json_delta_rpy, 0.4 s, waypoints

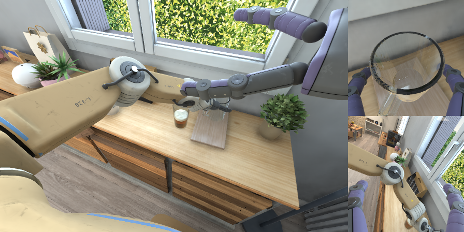R 300 54 512, 27 94 -20, 92 -19 34, 126, tips 0 -74 146, 0 74 147. L 671 53 107, 76 -26 -59, -33 -95 -1, 118, tips 0 68 146, 0 -67 147. Camera 93 31 592, 63 28 -73, 40 -92 0

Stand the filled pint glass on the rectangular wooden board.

{"right": {"position": {"x": 0.0, "y": 0.0, "z": 0.1}, "rotation": {"roll": 0.0, "pitch": -0.1, "yaw": 0.0}}, "left": {"position": {"x": -34.0, "y": 15.8, "z": 27.9}, "rotation": {"roll": -0.2, "pitch": 0.4, "yaw": 0.0}, "grip": 0.75, "thumb": {"thumb_x": 0.0, "thumb_y": -5.8, "thumb_z": 0.4}, "index": {"index_x": 0.0, "index_y": 9.0, "index_z": 0.9}}}
